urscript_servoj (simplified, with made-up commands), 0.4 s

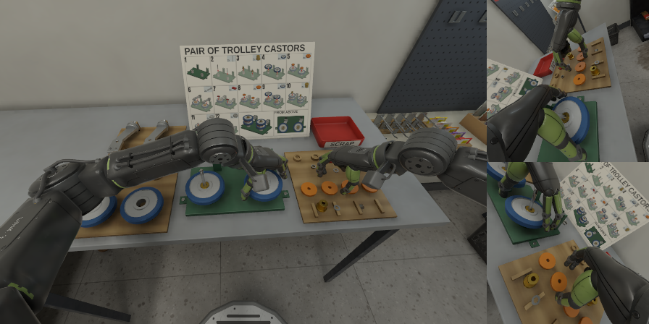R joints 55 72 -59 124 70 -56 17, 431 -239 45, 2 1 -100, 83 56 2, 56, tips 15 11 125, 24 82 125, 7 83 126, -10 40 66, -21 39 60. L joints 66 23 -70 113 56 -72 28, 412 -58 52, -1 -3 -100, -56 83 -2, 96, tips 15 18 120, 21 -108 123, 4 -112 122, -13 -113 118, -28 -110 99. Torso joints 380. Base. Head 0 48. Camera 101 -2 489, 67 0 -75, 0 -100 0
right: servoj([0.9594, 1.2640, -1.0253, 2.1608, 1.2142, -0.9853, 0.3001])
right: rq_move(106)
right: set_thumb([0.015, 0.011, 0.125])
right: set_index([0.024, 0.082, 0.125])
right: set_middle([0.007, 0.083, 0.126])
right: set_ring([-0.010, 0.040, 0.066])
right: set_little([-0.021, 0.039, 0.060])
left: servoj([1.1556, 0.3942, -1.2302, 1.9678, 0.9837, -1.2587, 0.4957])
left: rq_move(0)
left: set_thumb([0.015, 0.018, 0.120])
left: set_index([0.021, -0.108, 0.123])
left: set_middle([0.004, -0.112, 0.122])
left: set_ring([-0.013, -0.113, 0.118])
left: set_little([-0.028, -0.110, 0.099])
set_torso([0.380])
set_base([0.000, 0.000, 0.0000])
set_head([0.0011, 0.8392])

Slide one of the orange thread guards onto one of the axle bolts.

right: set_thumb([0.015, 0.011, 0.124])
right: set_little([-0.021, 0.039, 0.059])
left: servoj([1.2515, 0.3729, -1.1607, 1.9740, 1.0895, -1.3469, 0.5121])
left: set_index([0.021, -0.111, 0.121])
left: set_ring([-0.013, -0.113, 0.119])
set_base([0.000, 0.000, -0.0002])
set_head([0.0040, 0.8372])
